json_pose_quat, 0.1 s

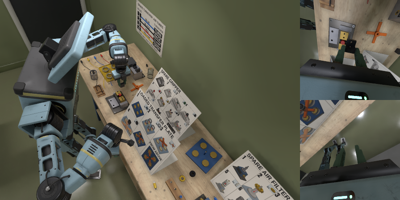R 325 -347 170, 0 0 -100, 0 -100 0, 31. L 365 140 172, 1 1 -100, 91 42 1, 29. Base. Camera 399 -783 1170, 11 61 -79, 99 -10 6
{"right": {"position": [0.325, -0.347, 0.170], "rotation": [0.001, -1.000, 0.001, 0.001], "gripper": 0.031}, "left": {"position": [0.365, 0.140, 0.172], "rotation": [0.001, 0.536, 0.844, 0.004], "gripper": 0.029}, "base": [0.000, 0.000, 0.000]}

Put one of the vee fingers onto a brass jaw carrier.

{"right": {"position": [0.325, -0.347, 0.171], "rotation": [0.002, -1.000, 0.001, 0.000]}, "left": {"position": [0.363, 0.092, 0.161], "rotation": [0.003, 0.537, 0.844, 0.003], "gripper": 0.001}}
